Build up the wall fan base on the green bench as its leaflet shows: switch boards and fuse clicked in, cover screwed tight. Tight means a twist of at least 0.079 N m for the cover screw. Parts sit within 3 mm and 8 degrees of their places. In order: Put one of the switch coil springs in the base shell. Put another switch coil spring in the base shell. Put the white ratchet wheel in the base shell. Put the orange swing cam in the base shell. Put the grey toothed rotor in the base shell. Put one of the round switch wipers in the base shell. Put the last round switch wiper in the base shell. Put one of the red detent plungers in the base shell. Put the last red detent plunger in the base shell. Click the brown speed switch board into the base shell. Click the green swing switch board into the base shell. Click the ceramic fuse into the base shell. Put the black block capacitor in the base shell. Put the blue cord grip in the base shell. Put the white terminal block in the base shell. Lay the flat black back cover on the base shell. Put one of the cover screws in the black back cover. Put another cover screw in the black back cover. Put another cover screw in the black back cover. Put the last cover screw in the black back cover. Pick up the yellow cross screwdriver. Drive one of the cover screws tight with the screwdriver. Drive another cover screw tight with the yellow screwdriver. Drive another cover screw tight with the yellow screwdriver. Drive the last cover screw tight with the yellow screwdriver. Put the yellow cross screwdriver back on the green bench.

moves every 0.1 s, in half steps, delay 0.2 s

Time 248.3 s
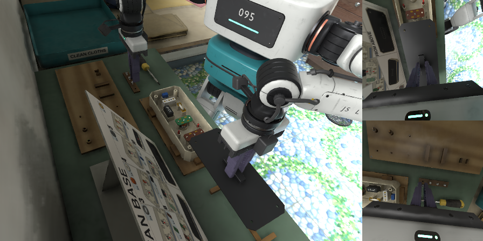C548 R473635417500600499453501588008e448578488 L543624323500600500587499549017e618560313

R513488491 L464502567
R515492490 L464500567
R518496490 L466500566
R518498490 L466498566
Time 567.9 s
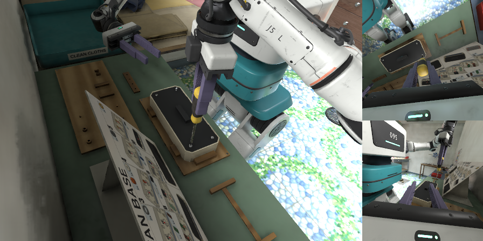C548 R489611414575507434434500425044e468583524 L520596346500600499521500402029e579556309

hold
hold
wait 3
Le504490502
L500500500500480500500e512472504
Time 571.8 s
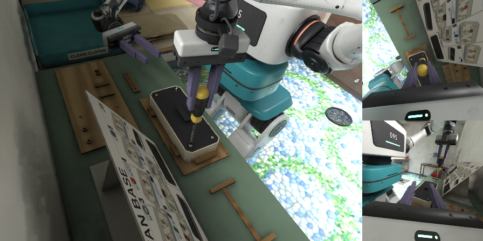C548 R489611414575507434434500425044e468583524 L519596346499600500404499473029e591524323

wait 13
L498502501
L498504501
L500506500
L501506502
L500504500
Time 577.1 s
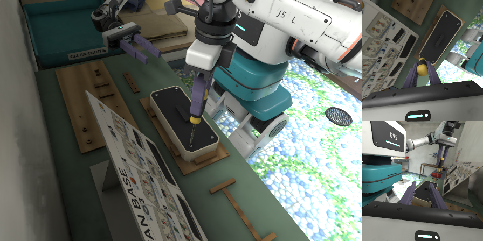C548 R489611414575507434434500425044e468583524 L520597347501600500543500590029e585542313

L500508497502558499500
L500508497502556499500
L502508499500556500500
L502508499500558500500
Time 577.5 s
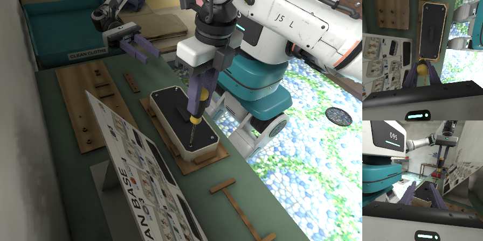C548 R489611414575507434434500425044e468583524 L520597346500600500577500563029e584545311

L502508499500558500500
L498508501499558498500
L498508501499558498500
L500508497502556499500
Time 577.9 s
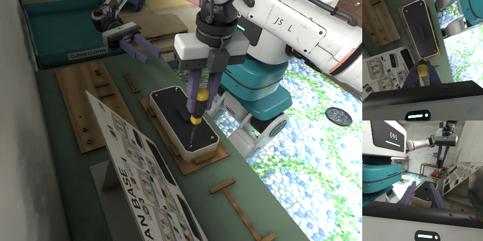C548 R489611414575507434434500425044e468583524 L520597346500600500597500525029e583548310

L500508497502556499500
L503508500500558500500
L502508499500558500500
L500508497502558499500
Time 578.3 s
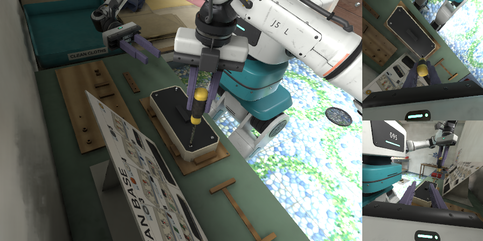C548 R489611414575507434434500425044e468583524 L520597346500600500597500477029e582551310

L500508497502558499500
L498508501499558498500
L498508501499556498500
L502508499500556500500
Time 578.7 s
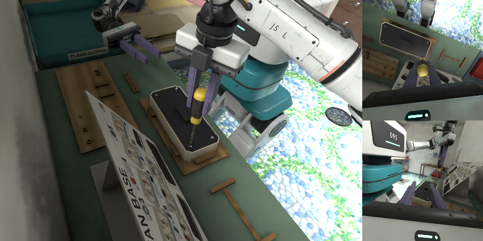C548 R489611414575507434434500425044e468583524 L520597346500600500582500442029e581553309

L503508500500558500500
L503508500500558500500
L500508497502558499500
L500504497502542499500
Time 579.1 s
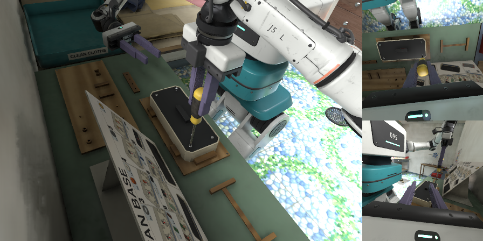C548 R489611414575507434434500425044e468583524 L520597346499600499550500413029e580555309

L502498499
L500498500499498498500
L498498501499490498500
L500498500
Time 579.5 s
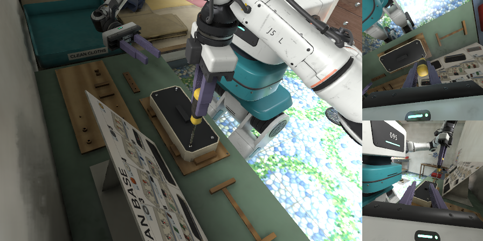C548 R489611414575507434434501425044e468583524 L520597346499600500523500403029e579557309

L500496500
L500494500500498500500
L500494500
L500496500
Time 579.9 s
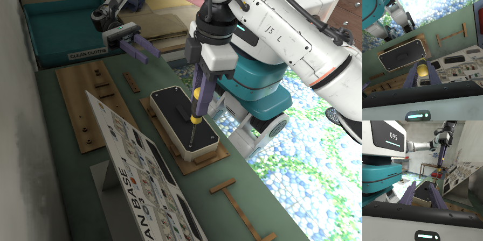C548 R489611414575507434434500425044e468583524 L520597346500600499527499404029e579556309

hold
hold
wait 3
Le506492501
L500500500500494500500
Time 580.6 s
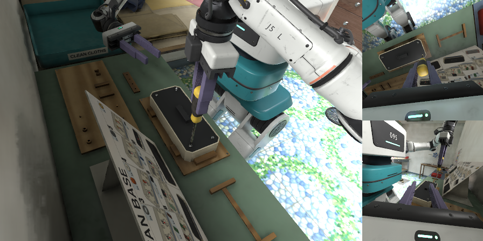C548 R489611414575507434434500425044e468583524 L520596346500600499528499404029e579556309

L498498501500462500500e518466505
L500500500500428500500e522456507
L500498500500414500500e515472504
L500500500500412500500e510484503
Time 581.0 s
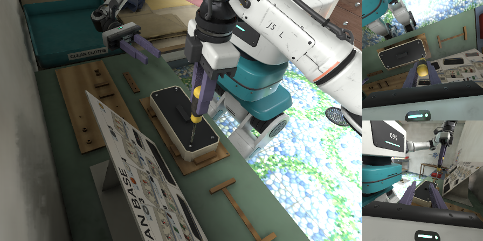C548 R489611414575507434434501425044e468583524 L519596346500600499539499408029e580552310

L500500500500412500500e507486503
L500500500500412500500e507488503
L502500499500412500500e507486503
L502500499500410500500e508486504
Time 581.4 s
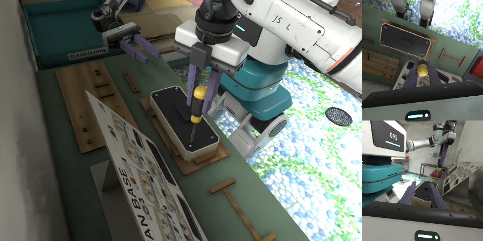C548 R489611414575507434434500425044e468583524 L520596346501600500588499452029e583547311

L500500500500410500500e506486505
L500500500500412500500e505486504
L500498500500412500500e505486504
L503498500500412500500e506486505
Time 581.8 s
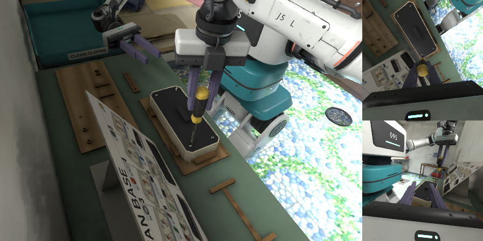C548 R489611414575507434434501425044e468583524 L520596346501600500598499519029e584544312

L501500502500410500500e505486507
L498500501500410500500e505484507
L499500498502412499500e505484507
L499498498502412499500e507484507
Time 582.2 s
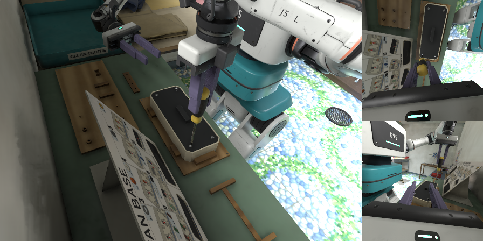C548 R489611414575507434434501425044e468583524 L520596346500600500564500577029e586541313

L500498500500412500500e506484508
L502500499500410500500e506484508
L501500502500410500500
L500500503500412500500
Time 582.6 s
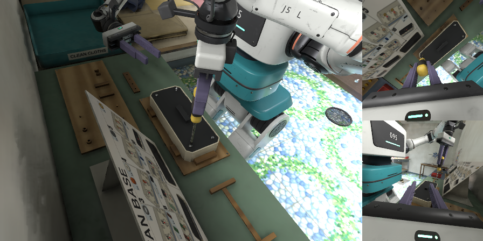C548 R489611414575507434434501425044e468583524 L520596346500600501502499600029e587538314

L500500500500412500500
L500498500500410500500
L501498502500410500500
L501500502500412500500
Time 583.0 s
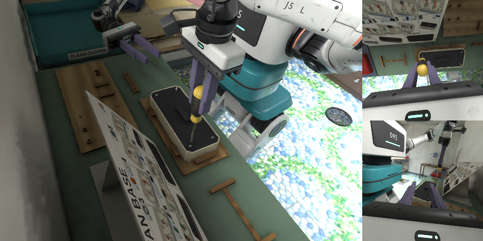C548 R489611414575507434434500425044e468583524 L520596347500600501432499573029e588534316

L498500501500412500500
L499500498500412500500e506478513
L499498498500412500500e509476516
L502498499501416502500e506480513
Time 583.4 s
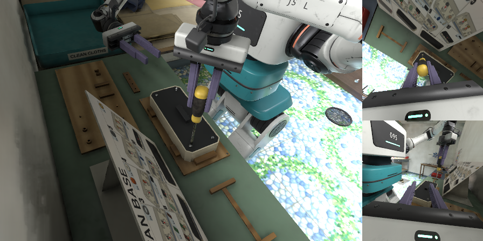C548 R489611414575507434434500425044e468583524 L520596347499600500402499522029e589532317

L498498501500448500500
L498500501
L500500500500498500500
L502500499
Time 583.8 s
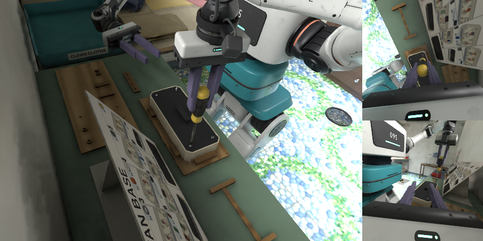C548 R489611414575507434434500425044e468583524 L519596346499600500406499466029e590527320

hold
hold
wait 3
L498500501
hold
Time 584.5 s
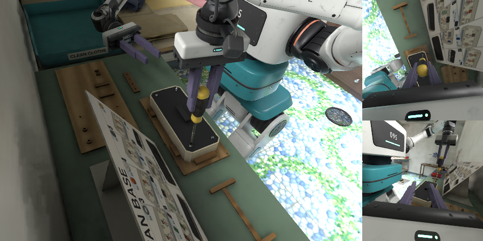C548 R489611414575507434434500425044e468583524 L519596346499600500406499466029e590527320

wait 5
L500500500
L500502500
L500506500
L500506500
L500504500
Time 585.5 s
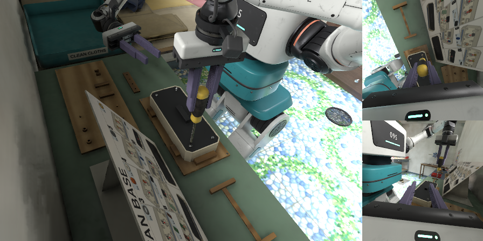C548 R489611414575507434434500425044e468583524 L519596346499600500406499466029e590527320

L500504500
L500506500
hold
hold
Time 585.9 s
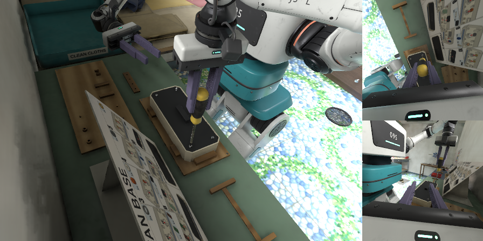C548 R489611414575507434434500425044e468583524 L519597347499600500406499466029e590528319

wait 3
L499506498
L500508500
hold
hold
L499508498500512500500
L500508500500536500500
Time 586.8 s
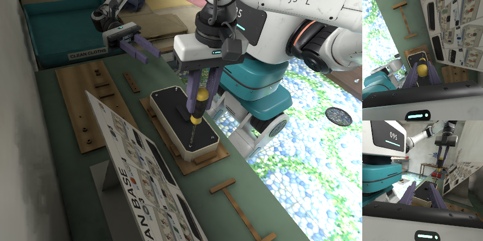C548 R489611414575507434434500425044e468583524 L519597347499600500406499466029e590528319

L500508500500552500500
L500506500500556500500
L503508498501556502500
L503508498501558502500
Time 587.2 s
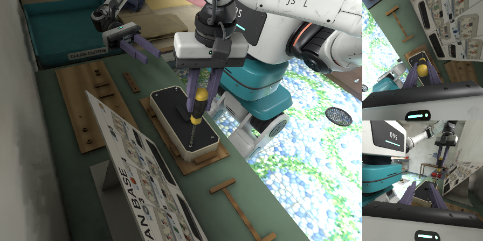C548 R489611414575507434434500425044e468583524 L519598347499600500401499488029e589530318

L500508500500558500500
L498508501499558498500
L500508500500558500500
L498508497502558499500
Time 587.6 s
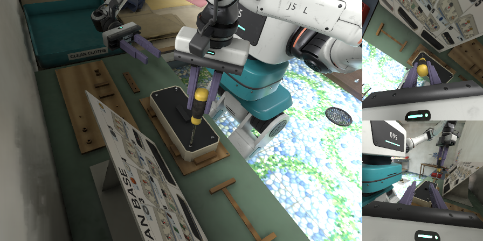C548 R489611414575507434434500425044e468583524 L520598347499600500405499531029e589533316

L498508497502558499500
L500508500500558500500
L504508499500556503500
L500508500500556500500
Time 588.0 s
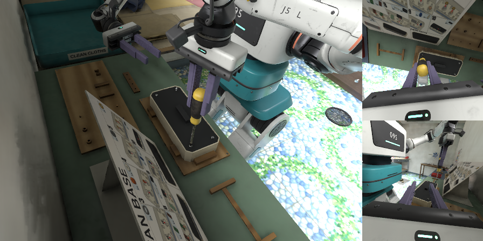C548 R489611414575507434434500425044e468583524 L519598347500600501427500568029e587536315

L502508499500558500500
L502508499500558500500
L502508499500558500500
L499508496502558499500
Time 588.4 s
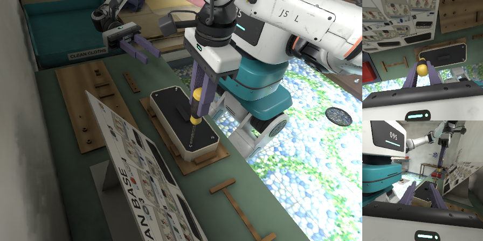C548 R489611414575507434433500425044e468583524 L520598347500600501462499593029e587539313

L499508496502558499500
L502508499500558500500
L500508503497558500500
L498508501499558498500
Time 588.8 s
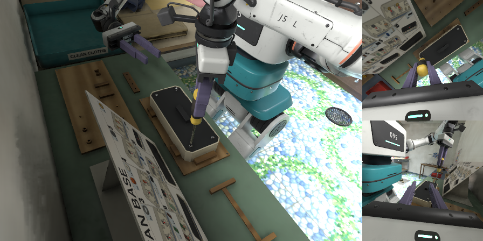C548 R489611414575507434434500425044e468583524 L520598346500600502505498600029e586543312

L502508499500558500500
L500508500500556500500
L502508499500556500500
L499508498502558499500
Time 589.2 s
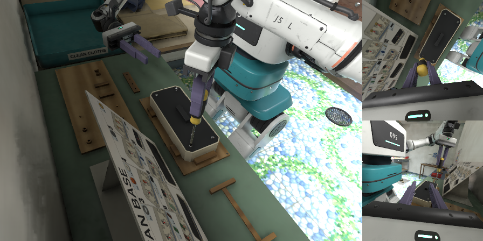C548 R489611414575507434434500425044e468583524 L520598347500600500547500588029e584545311

L499508498502558499500
L500508500500558500500
L500508500500558500500
L500508500500558500500
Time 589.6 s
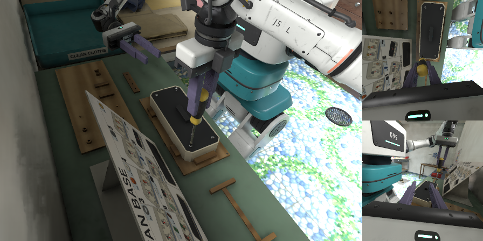C548 R489611414575507434434500425044e468583524 L520598346501600501579499561029e583548310

L502508499500558500500
L502508499500558500500
L502508499500558500500
L502508499500558500500
